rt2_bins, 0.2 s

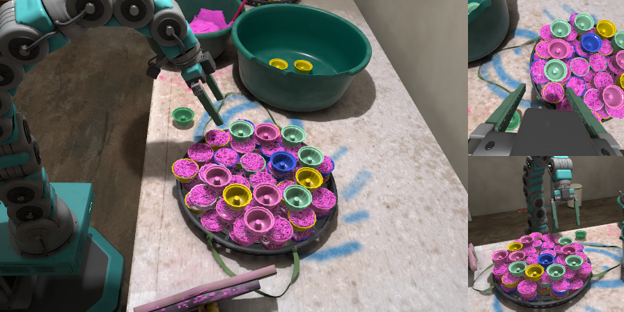R 523 49 885, 49 -3 -87, -5 -100 1, 80. Camera 454 -665 1475, 12 68 -72, 99 -7 10

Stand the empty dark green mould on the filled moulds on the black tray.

0 101 153 119 129 128 138 0
